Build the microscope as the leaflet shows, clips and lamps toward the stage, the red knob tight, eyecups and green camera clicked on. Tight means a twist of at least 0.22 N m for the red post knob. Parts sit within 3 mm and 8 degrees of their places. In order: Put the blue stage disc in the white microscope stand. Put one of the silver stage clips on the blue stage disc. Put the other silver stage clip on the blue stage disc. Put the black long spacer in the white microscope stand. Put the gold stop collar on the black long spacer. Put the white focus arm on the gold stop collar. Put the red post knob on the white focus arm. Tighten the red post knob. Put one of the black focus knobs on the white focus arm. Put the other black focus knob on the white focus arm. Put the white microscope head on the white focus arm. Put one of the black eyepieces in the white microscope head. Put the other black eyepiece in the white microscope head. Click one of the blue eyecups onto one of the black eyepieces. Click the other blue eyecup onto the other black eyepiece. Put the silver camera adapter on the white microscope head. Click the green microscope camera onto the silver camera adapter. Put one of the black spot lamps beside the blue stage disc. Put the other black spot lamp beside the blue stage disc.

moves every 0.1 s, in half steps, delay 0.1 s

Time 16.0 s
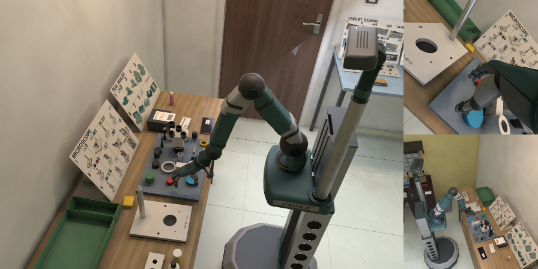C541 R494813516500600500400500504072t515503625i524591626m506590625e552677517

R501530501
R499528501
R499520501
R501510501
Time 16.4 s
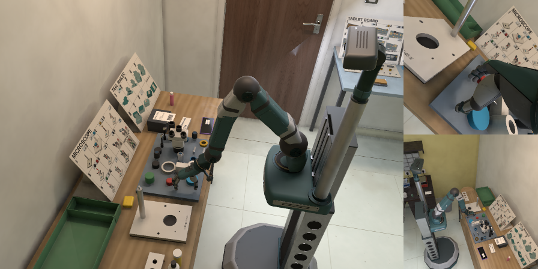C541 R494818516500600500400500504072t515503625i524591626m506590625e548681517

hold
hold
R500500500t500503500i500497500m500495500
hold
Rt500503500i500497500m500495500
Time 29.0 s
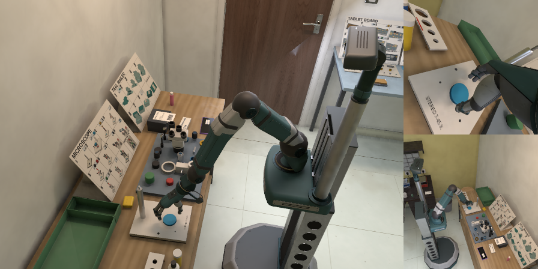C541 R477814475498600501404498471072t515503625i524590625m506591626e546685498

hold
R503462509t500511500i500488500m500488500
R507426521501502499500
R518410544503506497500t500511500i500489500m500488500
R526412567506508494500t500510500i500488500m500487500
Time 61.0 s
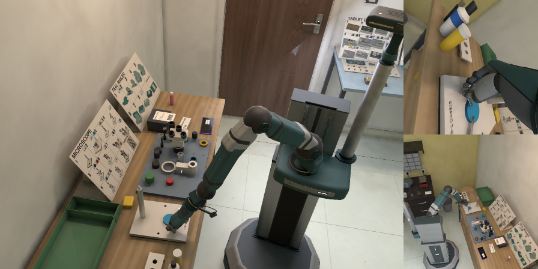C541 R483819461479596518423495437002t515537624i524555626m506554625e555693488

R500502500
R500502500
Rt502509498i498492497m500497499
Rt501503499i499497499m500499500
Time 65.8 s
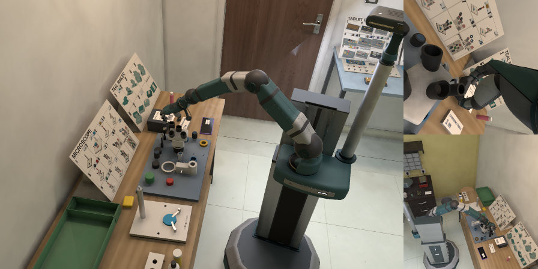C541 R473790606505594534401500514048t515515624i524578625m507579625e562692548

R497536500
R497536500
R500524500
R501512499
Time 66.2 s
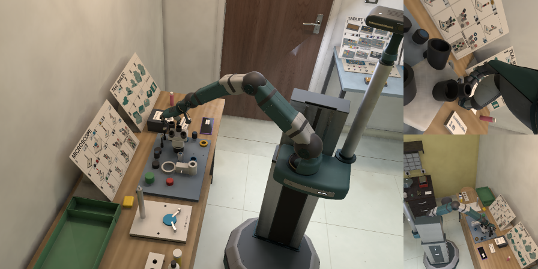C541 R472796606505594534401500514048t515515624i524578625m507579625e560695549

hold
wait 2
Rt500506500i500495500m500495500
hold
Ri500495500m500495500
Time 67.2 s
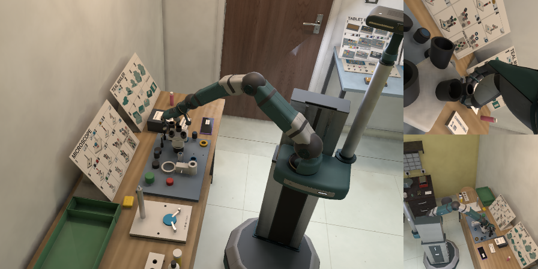C541 R473797606505594534401500514033t515522624i524571625m507571625e560696549

Rt500504500i500495500m500495500
R500500500t500506499i499498499m500498499
Rt502517495i499494498m499494497
R500492500t503528490i498489496m499489495
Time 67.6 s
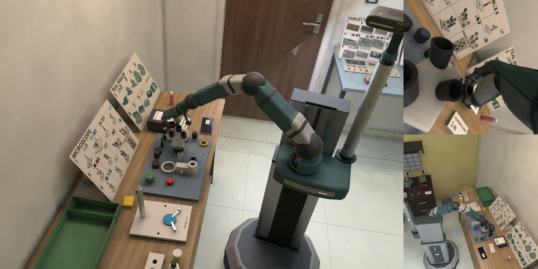C541 R472797606505594534401500514028t515524625i524568625m507567626e560696549

R500478500t503529490i498486496m499487495
R500470500i498484495m500485494
R500476500
R500486500
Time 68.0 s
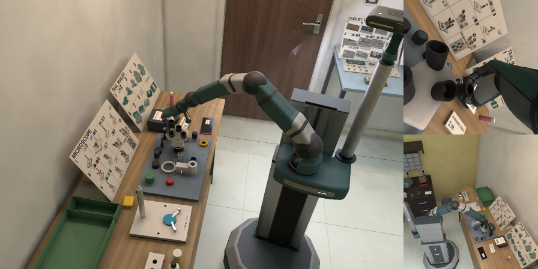C541 R472793606505594534401500514025t516527624i524568625m506567625e561694548

Rm499486495
R500496500
hold
hold
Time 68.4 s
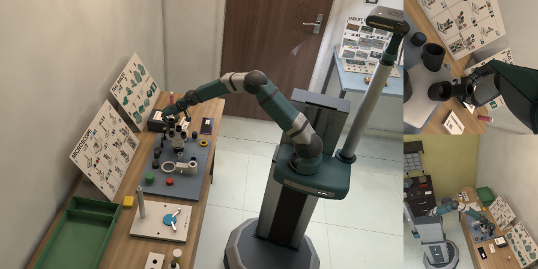C541 R472792606505594534401500514025t516527624i524567625m506567625e562693548

R513464496504494499500
R527426491510490496500
R546404481514482492500
R560402473517476489500
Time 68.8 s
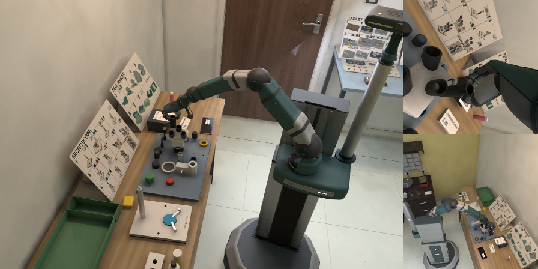C541 R475784605504593537400501510025t516527624i524567625m506567625e566687546

R567406460519474488500
R573414449519474488500
R572428430513476487500
R565444412507478487500
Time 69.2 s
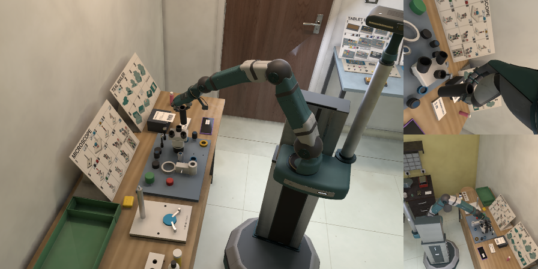C541 R489763597503586551401508492025t516527624i524567625m506567625e582672535

R551466398499484490500
R536488387490490493500
R517504380485494496500t501528490i497485496m500486494
R502516378483496497500
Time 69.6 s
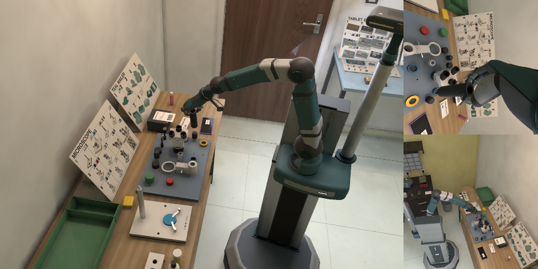C541 R500755576501586552403514479025t516527624i524567625m506567625e597663523

R488522378482498501500
R476524378482498504500
R466520379483498508500
R465514383483496511500
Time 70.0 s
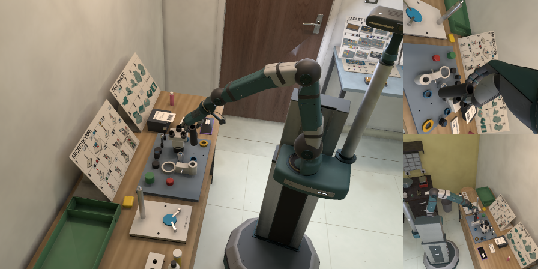C541 R499759550499591541404510475025t515527624i524567625m506567625e599662518

R473504392487494510500
R483496405490492507500
R493490424494492506500
R500488439496492504500
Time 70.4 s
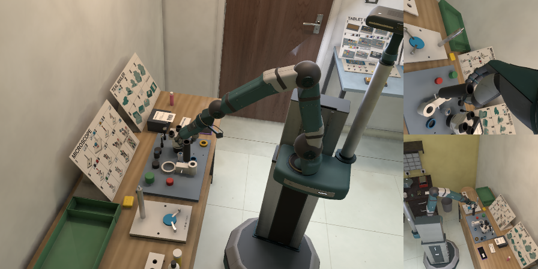C541 R493760528492594532405502470025t515527624i524567625m506567625e598662514

R503490458499492501500
R503492472
hold
hold
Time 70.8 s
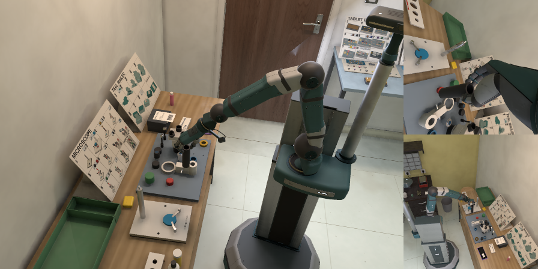C541 R494758519488595531406500465025t515527624i524567625m506567625e601661513

R500500497500500500500
hold
hold
hold
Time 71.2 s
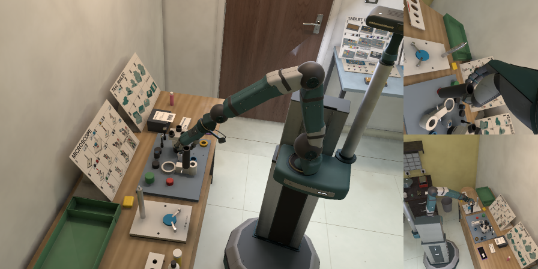C541 R494758518488595530406500465025t515527624i524567625m506567625e601661512

B502500500
B509500500
B518500500
B528500500
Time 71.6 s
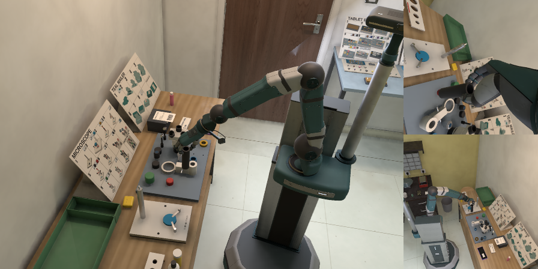C541 R492758515488595530406500465025t515527624i524567625m506567625e599661509

B537500500
B545500500
B552500500
B558500501
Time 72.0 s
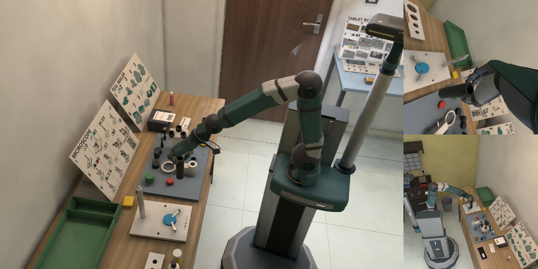C541 R485758497488595530406500465025t515527624i524567625m506567625e592661491

B562500501
B566500500
B568500500
B568500500
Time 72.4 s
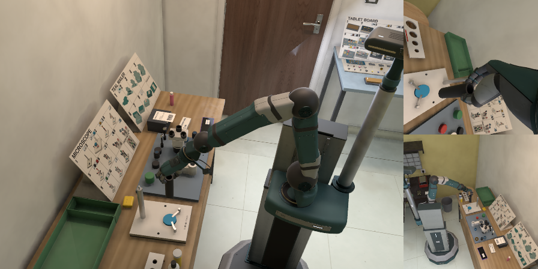C541 R475758470488595530406500465025t515527624i524567625m506567625e582661464

B567500500
B565500500
B561500501
B555500501
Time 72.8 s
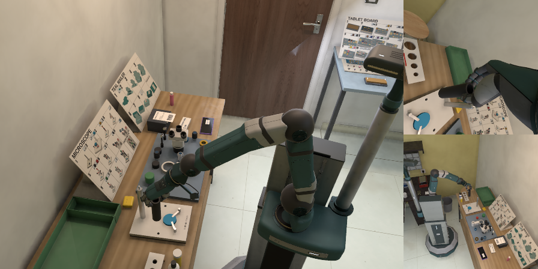C541 R466758446488595530406500465025t515527624i524567625m506567625e574661444

B549500500
B543500500
B534500500
B525500500
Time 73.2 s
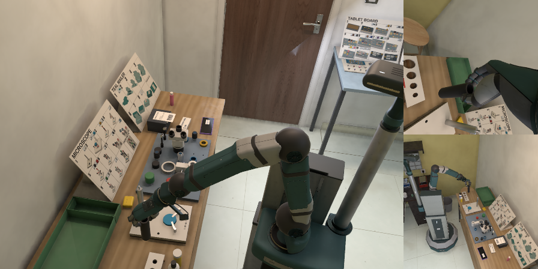C541 R458759425488595530406500465025t515527624i524567625m506567625e565661420

B516500500
hold
B501500495
B499500485
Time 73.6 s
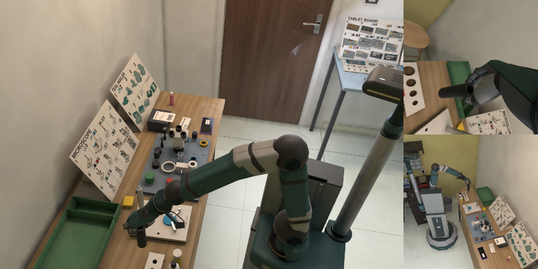C541 R457759421488595530406500465025t515527624i524567625m506567625e564661416

B499500474
R500500500 B500500464
B500500455
R499498501 B500500446
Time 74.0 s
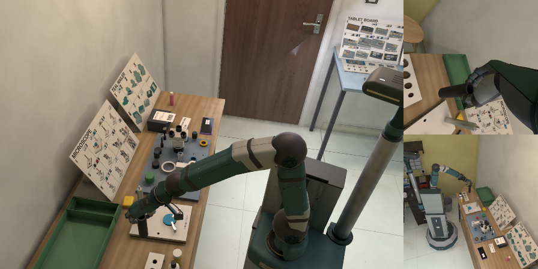C541 R457759433491595531404500473025t515527624i524567625m506567625e563661418

B500500439
B500500433
B500500428
R501500501 B500500424
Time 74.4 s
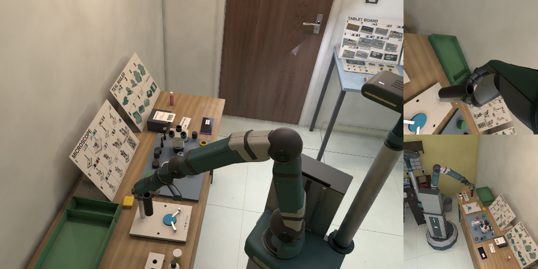C541 R460758459497595532400500492025t515527624i524567625m506567625e561661423

B500500422
B500500421
B500500422
B500500424
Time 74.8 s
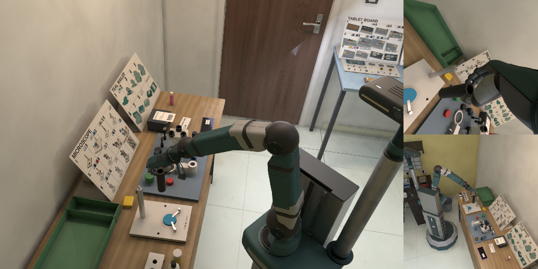C541 R472759492506595532402500519025t515527624i524567625m506567625e560661431

B500500428
B500500433
B500500439
B500500447
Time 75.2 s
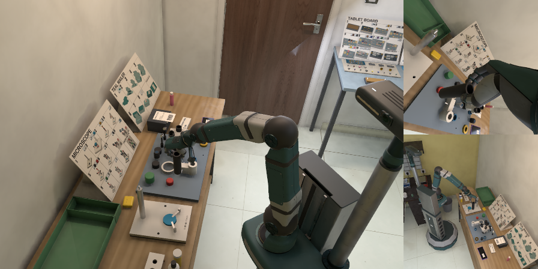C541 R486759512512595530407500537025t515527624i524567625m506567625e561661435

R500498500 B500500456
B500500464
B500500474
R500498497 B500500485
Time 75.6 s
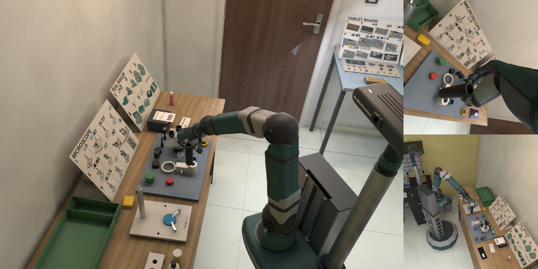C541 R498758525516595528413500549025t515527624i524567625m506567625e562661439

hold
hold
R500500500
hold
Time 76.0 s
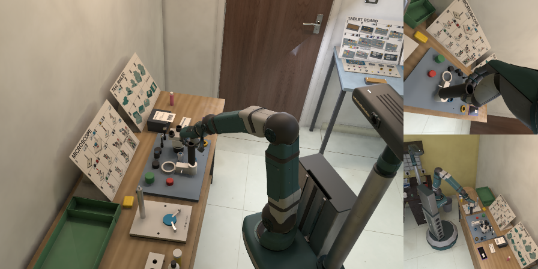C541 R499758525516595528413500550025t515527624i524567625m506567625e562661439

hold
R472486474500492500500
R443470447499484501500
R428450431497482503500
R422436425497482503500
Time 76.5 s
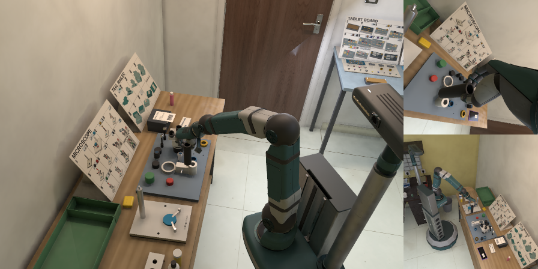C541 R492755520514595529410500545025t515527624i524567625m506567625e563661437

R422424425497480503500
R421420427497480503500
R416426425496480501500
R412438421497478500500
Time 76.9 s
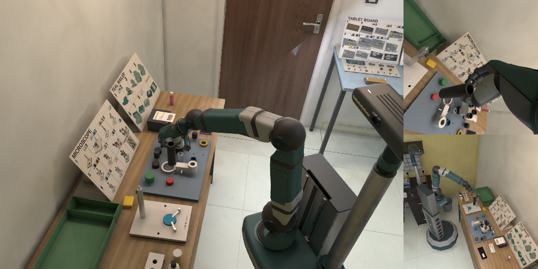C541 R474738503507596529404498529025t515527624i524567625m506567625e565660431

R408462417497476500500
R408488414497476500500
R418516421499480501500
R436536434499484501500
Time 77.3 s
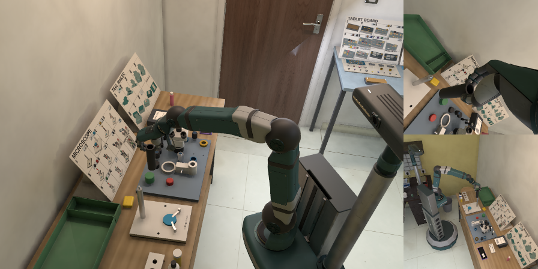C541 R457731488504596528401499514025t515527624i524567625m506567625e560661432

R460546456499490501500
R479548476
R492538489
R497524494
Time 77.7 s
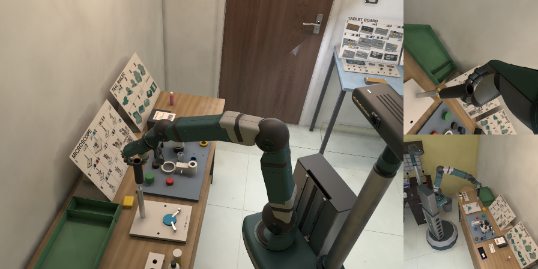C541 R448740479501596527400499506025t515527624i524567625m506567625e554662433

R500510497
hold
hold
R499510499497502500500
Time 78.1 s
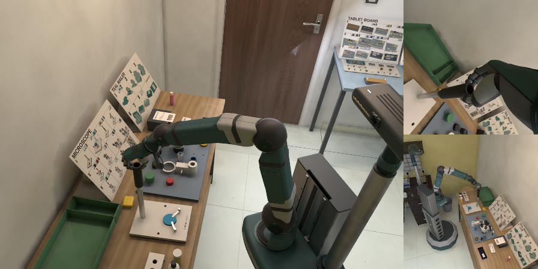C541 R448744478501596527400499506025t515527624i524567625m506567625e553662433

R499522499
R499520499497502500500
R499512499
hold
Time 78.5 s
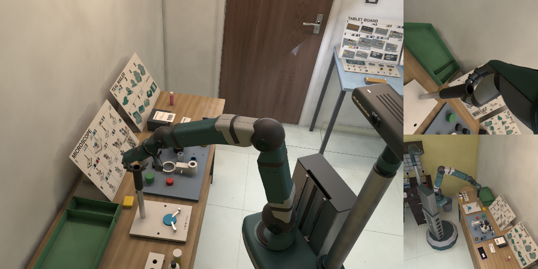C541 R447747478501597526400499508025t515527624i524567625m506567625e551663434

hold
hold
R501506501
R501512501
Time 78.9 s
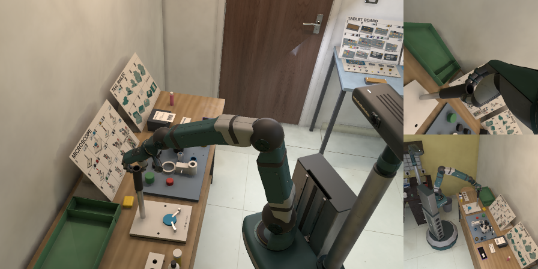C541 R447748478501597525400499508025t515527624i524567625m506567625e551663434

R501514501
R500510500
R500506500
hold
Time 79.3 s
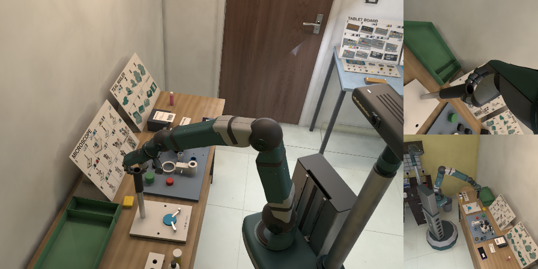C541 R447751478501597526400499508025t515527624i524567625m506567625e550663434

hold
hold
R500532500
R500570500
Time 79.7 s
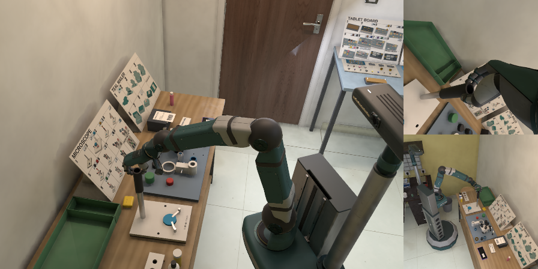C541 R447752478501597526400499508025t515527624i524567625m506567625e550663434

R500596500503496500500
R500606500508492500500
R503610497513486502500t503527490
R501610496517482500500
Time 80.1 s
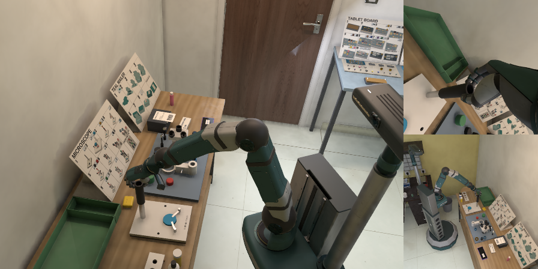C541 R448776478499595531400499502025t515527624i524567625m506567625e538668439

R500596497511486500500
R501580499506494500500
R501556499
R500538500
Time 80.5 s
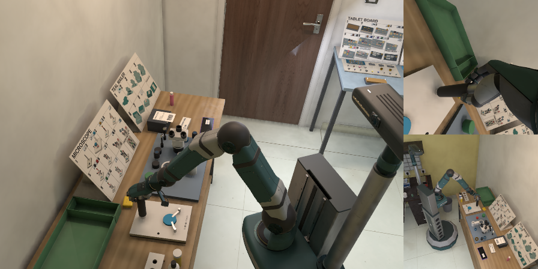C541 R447793478497593536400499495025t515527624i524567625m506567625e530674443

R500518500
hold
hold
Rt502521494i499489497m499489495
R501498501t501507498i500496499m500496498
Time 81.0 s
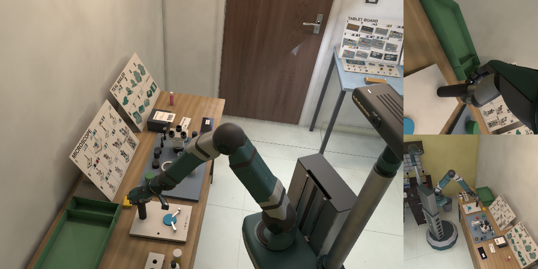C541 R447797478497593536400499495025t515526624i524567625m506567625e526676444

Rt500499500i500501500m500501500
R500492500t500497500i499503500m501503500
R500466500t500495500i499505500m500505500
R500438500t500490500i499512500m500511500
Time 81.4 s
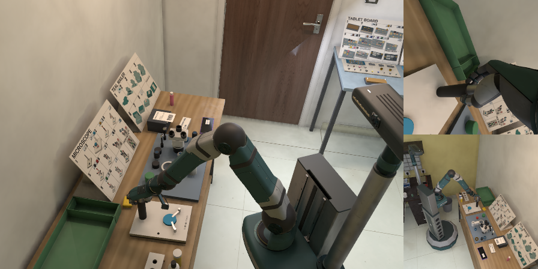C541 R447795478497593536400499495031t515523624i524569625m507569625e527676444

R501418501i500508500m500509500
R501410501t500495500m500505500
R500422500t500499500
R500438500
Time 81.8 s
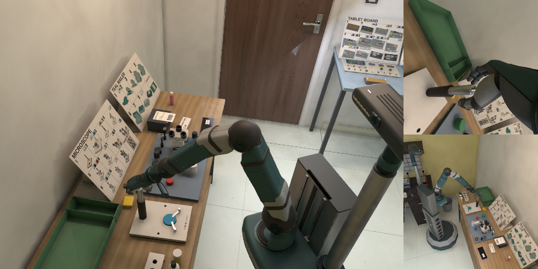C541 R448777478497593536400499495048t515515624i524578625m506579625e537669440

R499458501
R500474500
R500488500
hold
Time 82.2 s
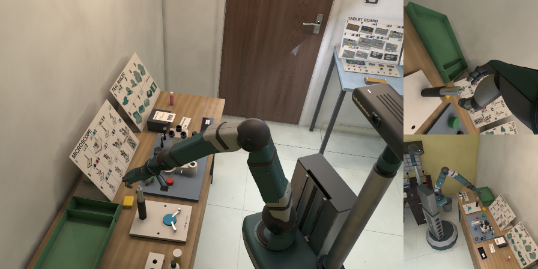C541 R448769478497593536400499495048t515515624i524578625m506579625e542666437

hold
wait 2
R507464510500504500500t500495500i500506500m500505500
R515428524497508500500
R532420550494518500500
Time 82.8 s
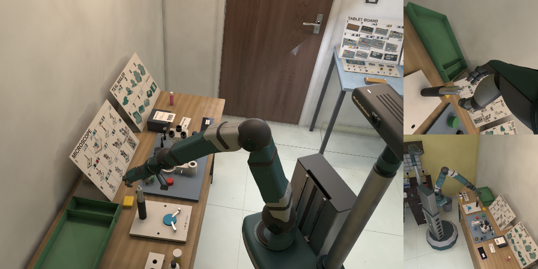C541 R448766479498593536400499496050t515514624i524580625m506580625e544665437

R548434579492528500500i500501500
R559456601490534498500
R569478611490536498500
R570496616492536500500
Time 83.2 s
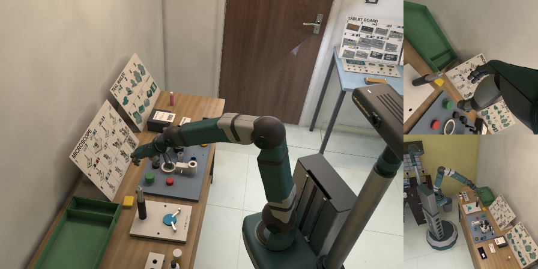C541 R457752494504595530401499515058t515510624i524584625m506583625e553663437

R573510619493536498500
R573522619494536500500
R575532617494534500500
R573540616494532500500
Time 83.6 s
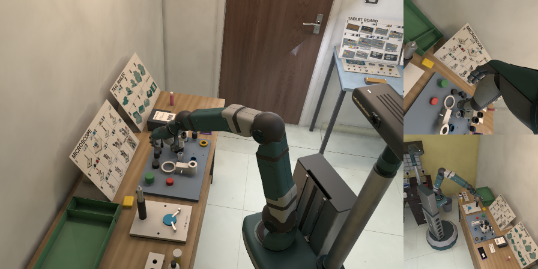C541 R472753518511597522409501541058t515510624i524584625m506583625e553664443

R570546616496532501500
R569550614496532504500
R568554613496532504500
R566556611496532504500
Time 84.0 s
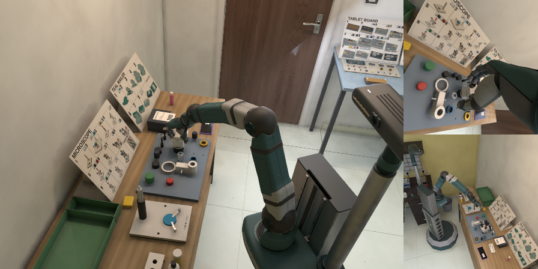C541 R486763541514598514422502562058t515510624i524584625m506583625e550669456

R563560611496532507500
R562562610497532508500
R561564608497532508500
R558568606497532511500
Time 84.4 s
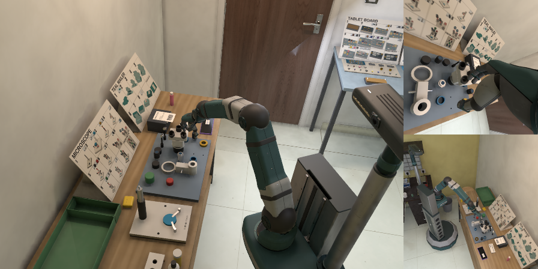C541 R499775565512599506439502579058t515510624i524584625m506583625e548678472

R555574603497532511500
R551582596497530511500
R545588587500526511500
R534590567503520509500
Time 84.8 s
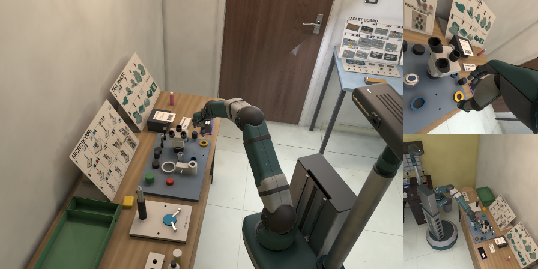C541 R510790586505600500459502591058t515510624i524584625m506583625e549694489

R523588544501514507500
R514578523
R507562510
R504544501
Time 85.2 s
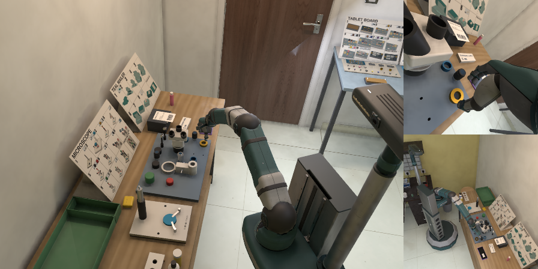C541 R515808597500600500470501595058t515510624i524584625m506583625e550710499

R501526499
R501512499
R500504500
hold
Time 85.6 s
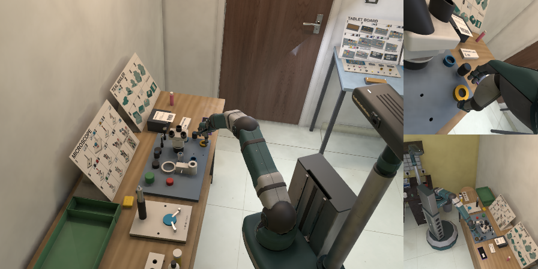C541 R515815597500600500470500595058t515510624i524584625m506583625e549714500

hold
R500516497
R501532496
R501530499
